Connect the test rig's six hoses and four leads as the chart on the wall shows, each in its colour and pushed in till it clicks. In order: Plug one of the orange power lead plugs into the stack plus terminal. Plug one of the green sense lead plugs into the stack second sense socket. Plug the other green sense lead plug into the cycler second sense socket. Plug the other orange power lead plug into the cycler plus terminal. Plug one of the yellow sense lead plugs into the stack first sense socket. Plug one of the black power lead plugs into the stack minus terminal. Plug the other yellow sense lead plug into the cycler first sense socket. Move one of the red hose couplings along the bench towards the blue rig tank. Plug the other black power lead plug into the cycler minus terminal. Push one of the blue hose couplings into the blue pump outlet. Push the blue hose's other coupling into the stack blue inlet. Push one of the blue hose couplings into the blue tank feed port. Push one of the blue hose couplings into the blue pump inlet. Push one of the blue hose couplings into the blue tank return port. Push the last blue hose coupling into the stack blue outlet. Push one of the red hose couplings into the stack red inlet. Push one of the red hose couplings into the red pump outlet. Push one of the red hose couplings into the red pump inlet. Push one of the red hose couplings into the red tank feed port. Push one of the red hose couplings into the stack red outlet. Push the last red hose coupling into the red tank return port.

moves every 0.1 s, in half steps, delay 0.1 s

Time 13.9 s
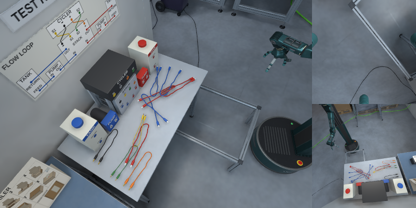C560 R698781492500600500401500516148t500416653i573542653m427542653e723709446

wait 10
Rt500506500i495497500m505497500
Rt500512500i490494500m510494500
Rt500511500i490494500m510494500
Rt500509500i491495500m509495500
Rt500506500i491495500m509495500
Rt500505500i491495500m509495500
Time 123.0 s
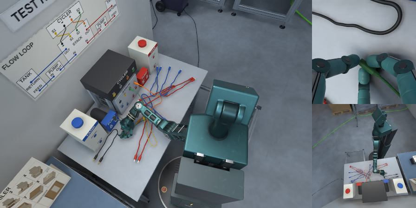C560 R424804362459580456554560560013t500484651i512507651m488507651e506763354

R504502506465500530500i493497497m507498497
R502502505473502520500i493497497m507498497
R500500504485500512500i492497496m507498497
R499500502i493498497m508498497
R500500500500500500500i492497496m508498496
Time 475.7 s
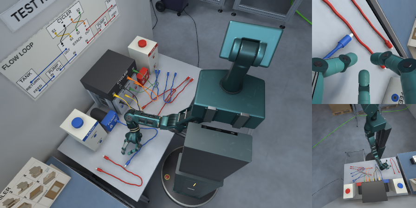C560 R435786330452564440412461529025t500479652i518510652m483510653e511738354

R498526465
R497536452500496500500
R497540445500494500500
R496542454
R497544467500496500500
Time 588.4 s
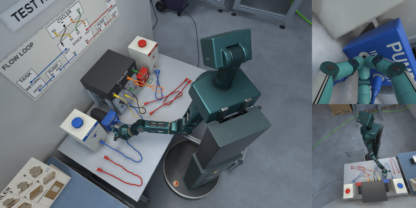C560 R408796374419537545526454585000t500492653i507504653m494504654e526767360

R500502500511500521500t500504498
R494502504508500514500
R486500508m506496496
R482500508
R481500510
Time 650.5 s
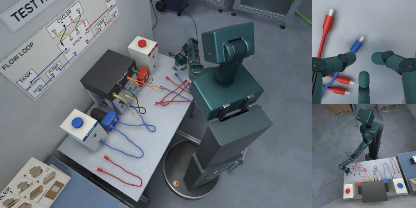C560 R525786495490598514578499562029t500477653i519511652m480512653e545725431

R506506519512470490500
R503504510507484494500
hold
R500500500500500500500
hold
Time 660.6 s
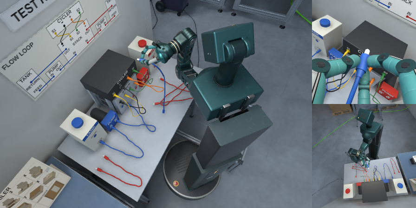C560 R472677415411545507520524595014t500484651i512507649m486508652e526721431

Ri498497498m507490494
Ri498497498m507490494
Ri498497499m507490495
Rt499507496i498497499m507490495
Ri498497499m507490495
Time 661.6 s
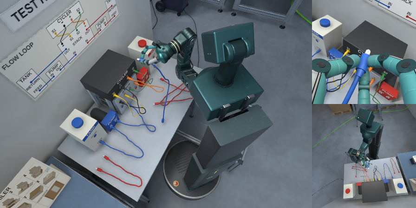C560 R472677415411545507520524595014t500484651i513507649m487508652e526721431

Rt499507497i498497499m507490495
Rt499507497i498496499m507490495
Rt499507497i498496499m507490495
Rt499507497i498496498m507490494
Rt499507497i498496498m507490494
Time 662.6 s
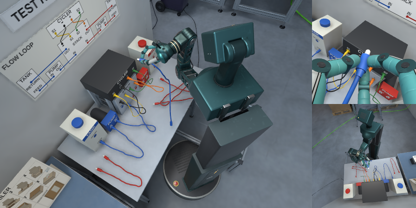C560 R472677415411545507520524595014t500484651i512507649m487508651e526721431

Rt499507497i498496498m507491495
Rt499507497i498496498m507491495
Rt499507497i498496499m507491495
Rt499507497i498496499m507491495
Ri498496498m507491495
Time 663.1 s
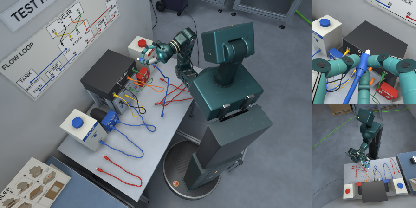C560 R472677415411545507520524595014t500484651i513507649m487508651e526721431

Rt499507497i498496498m507491495
Rt499507497i498496498m507491495
Ri498496498m507491495
Ri498496498m507491495
Rt499508497i498496499m507491495
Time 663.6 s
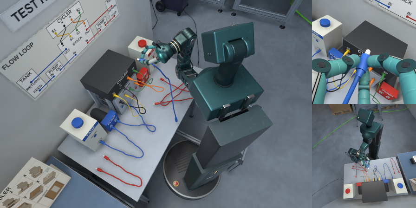C560 R472677415411545507520524595014t500484651i512507649m487508651e526721431

Rt499508497i498496499m507491495
Rt499507497i498496499m507491495
Rt499507496i498496498m507491495
Rt499507496i498496498m507491495
Rt499508496i498496498m507491495
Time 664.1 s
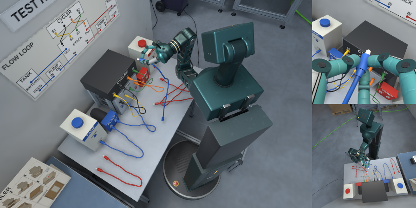C560 R472677415411545507520524595014t500484651i513507649m487508651e526721431

Rt499507497i498496499m507491496
Rt499507497i498496499m507491495
Rt499507497i498496499m507491495
Rt499508497i498496499m507491495
Ri499496498m507491495
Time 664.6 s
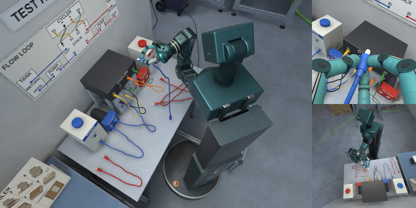C560 R472677415411545507520524595014t500484651i513507649m487508652e526721431

Rt499508496i499495498m506491495
Rt499507496i498495498m507491495
Rt499507496i498495498m507491495
Rt499507497i498495499m507491495
Rt499507497i499495499m507491495
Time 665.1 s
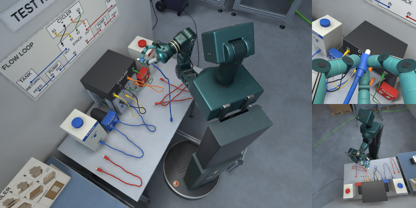C560 R472677415411545507520524595014t500484651i513507649m487508651e526721431

Rt499507497i499495499m507491495
Ri499495498m507491495
Ri499495498m507491495
Ri499495498m507491495
Rt499508497i499495499m507491495
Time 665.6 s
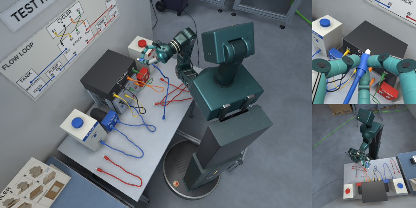C560 R472677415411545507520524595014t500484651i513507649m487508651e526721431

Rt499508497i499495499m507491495
Rt499507497i499495499m507491495
Rt499507496i498495498m507491495
Rt499507496i498495498m507491495
Rt499507496i498495498m507491495
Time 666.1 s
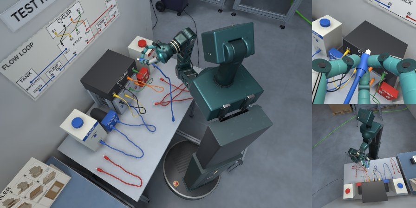C560 R472677415411545507520524595014t500485651i513507649m487508651e526721431

Rt499507497i499495499m507491495
Rt499507497i499495499m507491495
Rt499507497i499495499m507491495
Rt499507497i498495499m507491495
Rt499507497i498495499m507491495
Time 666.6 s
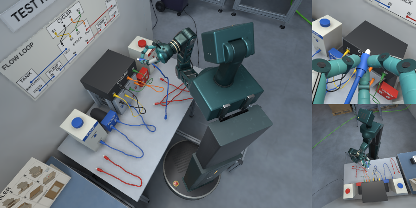C560 R472677415411545507520524595014t500484651i513507649m487508651e526721431

Rt499507497i499495498m507491495
Rt499507497i499495498m507491495
Rt499507497i499495498m507491495
Rt499507497i499495499m507491495
Rt499507497i499495499m507491495
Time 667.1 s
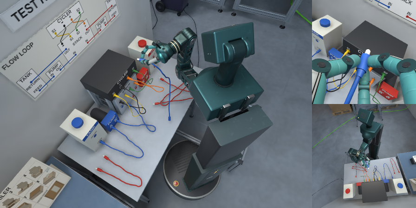C560 R472677415411545507520524595014t500485651i513507649m487508651e526721431

Rt499507497i499495499m507491495
Ri498495498m507491495
Rt499507496i498495498m507491495
Rt499507496i498495498m507491495
Rt499507497i499495499m507491495
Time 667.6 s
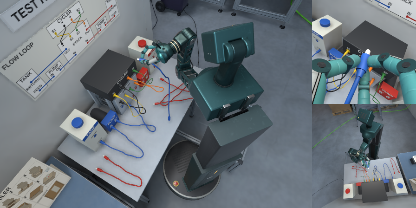C560 R472677415411545507520524595014t500485651i513507649m487508651e526721431

Rt499507497i499495499m507491495
Rt499507497i499495499m507491495
Rt499507497i498494498m507491495
Rt499507497i498494498m507491495
Rt499507497i498494498m507491495
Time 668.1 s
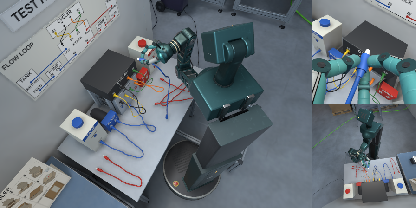C560 R472677415411545507520524595014t500485651i513507649m487508651e526721431

Rt499507497i499494498m507491495
Rt499507497i499494498m507491495
R499500497500498500500t499507497i499494499m507491495
R488504481500494500500t499507497i499494499m507491495
R477508459499488502500t499507497i498494499m507491495
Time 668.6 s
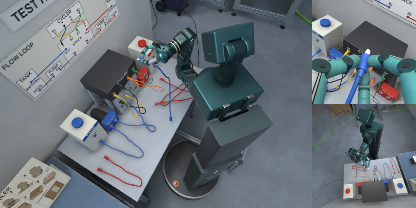C560 R472677414411545506519524595014t500485651i513508649m487508651e526721431

R464510437500484504500t499507497i498494498m507491495
R454512423502480505500t499507497i498494498m507491495
R452516416502476505500t499507497i498494498m507491495
R453518414500476504500t499507497i499494498m507491495
R454520417500476504500t499507497i499494498m507491495
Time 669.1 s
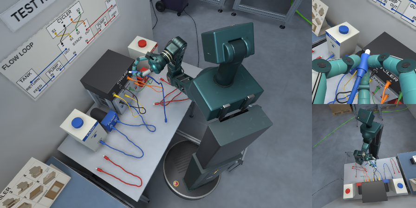C560 R462680396409541491501523597014t500485651i513507649m487508651e514725423

R457524416499476502500t499508497i498494498m507491495
R459530416500476500500t499508497i498494498m507491495
R459532416500476500500t499509496i496493497m509490494
R460536419499476497500t499507496i497494498m507491495
R462538420500476496500t499509496i496493497m509490494
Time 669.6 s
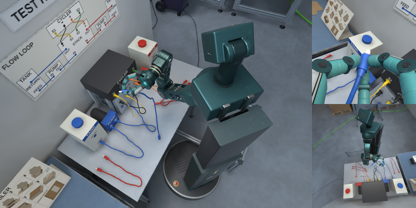C560 R450687373413540472480523595014t500485651i513507649m487508651e500733406

R463540420500478496500t499507496i497494498m507491495
R463542420500478496500t499508496i496492497m509490494
R463548420501480498500t499509495i494491496m510489493
R464554425501482498500t499510495i493491495m511489492
R466562432501488498500t499510495i493491495m510489492
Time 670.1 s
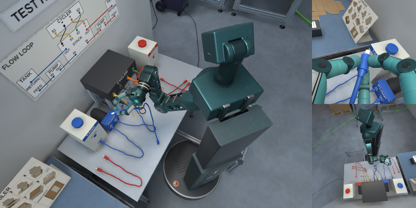C560 R441699351421543455462524589013t500486651i513507649m487507651e495741387

R467568439500492500500t499510495i493491495m510489493
R470576448500498500500t499510495i493491495m510489493
R473584458499504502500t499510495i493491495m510489493
R476588468499510504500t499509495i493491495m510489493
R477592475499514504500t499509495i493491495m510489493
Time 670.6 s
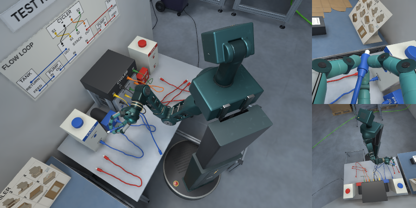C560 R432719337423543453460524588013t500486651i513507649m487507651e504752371

R478594479499518504500t499509495i493491495m510489493
R475594482500520506500t499509496i493491495m510489493
R467592490500526506500t499509496i493491495m510489493
R460590498500534506500t499510496i493491495m510489493
R452586508500542506500t499510495i493491495m510489493
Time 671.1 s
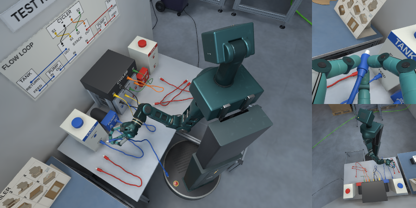C560 R424744333413539469476523594013t500485651i513507649m487507651e524761362

R447582517502548505500t499510495i493491495m510489493
R442574525502552505500t499510495i493491495m510489493
R443564528502554507500t499509495i493491494m510489493
R452548525500546506500t499509495i493491494m510489493
R465530519500532504500t499509495i493491494m510489493
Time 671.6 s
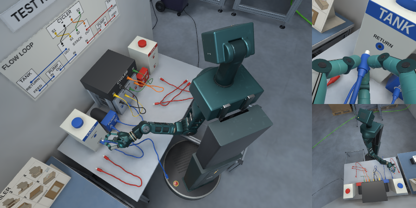C560 R410764339406534509517521596012t500486651i513507649m487507651e531762358

R481512510499518502500t499509495i493491495m509489493
Rt499508497i496492497m507491495
Rt499506497i498494498m505492496
R499498502500500500500t499506497i498494498m505492496
Rt499506497i498494498m505492496
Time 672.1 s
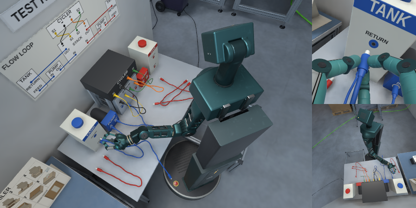C560 R407766341408533520528521594013t500485651i513507649m487507651e529762357

Rt499506497i498494498m505492496
R500500500t499506497i498494498m505492496
Rt499506497i497494498m505492496
Rt499506497i497494498m505492496
Ri497494498m505492497
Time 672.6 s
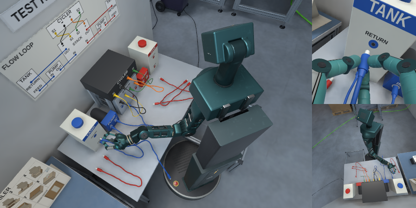C560 R407766341408533520528521594013t500485651i513507649m487507651e529762357

Rt499506497i497494497m505492496
Rt499506497i497494497m505492496
Ri497494498m506492496
Rt499506497i497494498m505492496
Ri497494498m505492496
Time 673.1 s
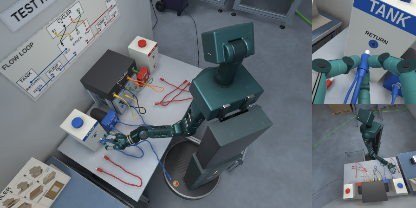C560 R407766341408533520528521594013t500485651i513507649m487507651e529762357

R500500500503500499500t499507497i495492496m507491495
R501498498515502493500t499511495i490490493m511488492
R501494498530504483500t499511495i490489493m512488492
R499492497543506477500t499512495i489489493m513487492
R499494497551508472500t499512494i488488492m513487491
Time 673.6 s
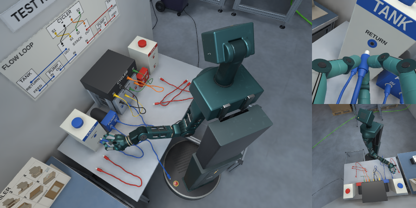C560 R407766341411536526530505595012t500486651i512507649m488507651e528761356

R498496495554510471500t499514493i486487490m516486489
R498496495554510471500t499516491i483486487m518484486
R498496495556510470500t499517490i482485486m519484485
R498498495556510470500t499517490i483485486m519484485
R496500494555510472500i483485487m519484486
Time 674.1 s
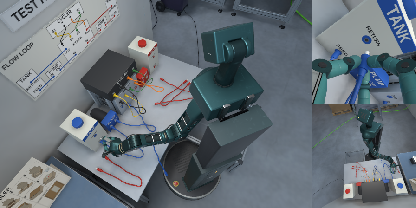C560 R407765341424538553532451581011t500486651i512507649m488507651e516757349

R496502494555510472500t499517491i483485487m519484486
R496502492555508472500t499517490i483485486m519484486
R496504494553508473500t499517490i483485486m518484486
R487512501548508475500t499515492i485487489m515486489
R475520510542506479500t499513494i488488491m513487491
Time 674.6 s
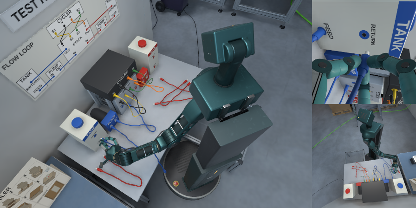C560 R406765340437523574520412544011t500486651i512507649m488507651e504750337

R469526514526504486500t499512494i488488492m512487492
R468526516512502492500t499515492i486487489m515486489
R481516512t499517490i484486487m517485487
Rt499518490i483485486m519484486
Rt499515492i485486489m515486489
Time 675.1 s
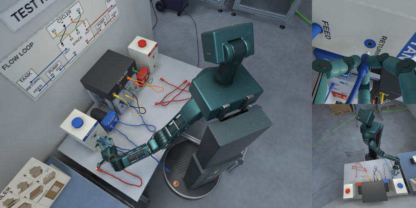C560 R400770343441515579513405528011t500486651i512507649m488507651e495742333

Rt499512494i490489492m511488492
Rt499512494i490489493m511488493
Rt499512494i490489493m511488493
Ri490489492m511488492
Rt499512494i490489492m511488492
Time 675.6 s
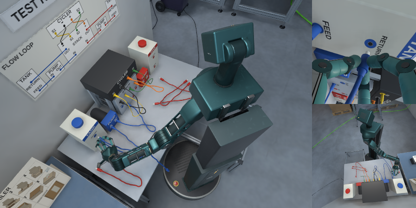C560 R400770343440515579513405528012t500486651i512507649m488507651e495742333

Rt499512494i490489492m511488492
Ri490489492m511488492
Ri490489492m511488492
Ri490488492m511488492
R497500501500498500500i490488492m511488492
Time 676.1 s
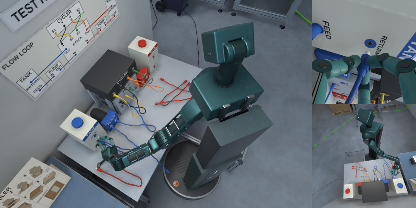C560 R400770343440515579513405528012t500486651i512507649m488507651e495742333

R491500507497492501500i490488492m511488492
R485498512496488500500i490488492m511488492
R485496512497490501500i490488492m511488492
R486498508i490488492m511488492
R486500508i490488492m511488492
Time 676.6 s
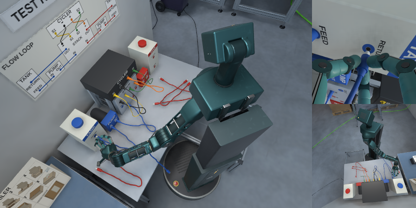C560 R397770345435516574511406531012t500486651i512507649m488507651e496744336

R487500506t499513493i490488492m511488492
R490500505i490488492m510488492
R492498505i490488492m510488492
Ri489488492m512487492
Rt499515492i487486490m514486490
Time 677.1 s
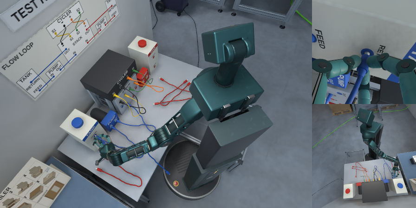C560 R394770346435516574511406531012t500486651i512507649m488507651e494742336

Rt499517490i485485488m517485488
Rt499518489i483485487m518484487
Ri483485487m518484487
Ri483485487m517484487
Ri483484487m517484487
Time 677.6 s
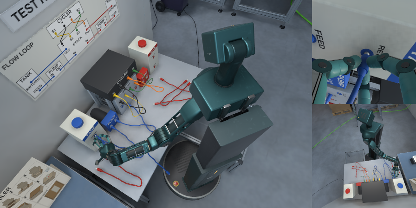C560 R394770346435516574511406531011t500486651i512507648m488507651e494742336

R497500503i483484487m517484487
Ri483484487m517484487
Ri483484487m517484488
Ri483484487m517484488
R496500505t499521487i480483483m521482484
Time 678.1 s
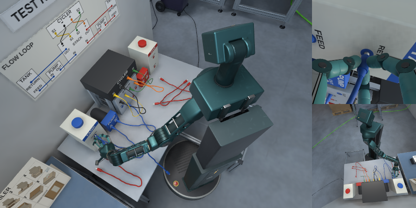C560 R394770346435516574511406531011t500486651i512507648m488507651e494742336

R491500507t499524485i477481480m524481480
R483500511i476481480m525481480
R480500514i476481479m525481480
R479500516498500499500i476481479m525481480
R473500520i476481479m525481480
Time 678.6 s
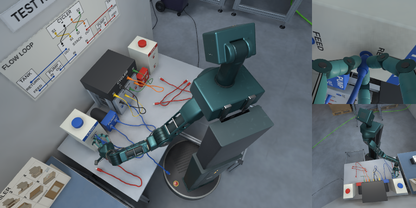C560 R393770346435516574511406531010t500487650i512507648m488507650e492741336

R469502520i475485482m529483477
R468502518
hold
R470498519
hold
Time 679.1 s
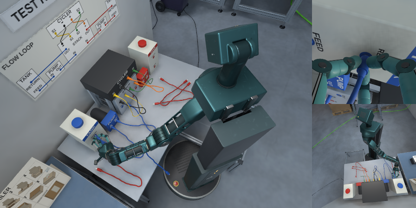C560 R393770346435517574511406531010t500487650i511507648m488507650e491740336

R471498521
R472498524
hold
R473502526
R472504524
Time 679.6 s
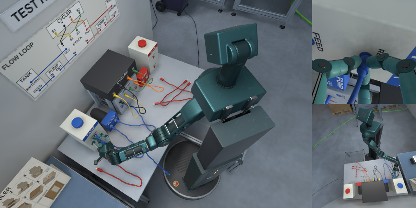C560 R393770347435517574511406531010t500487650i511507648m488507650e491740336

R472506524
R471506521
R469504520
R471502521
R471500521
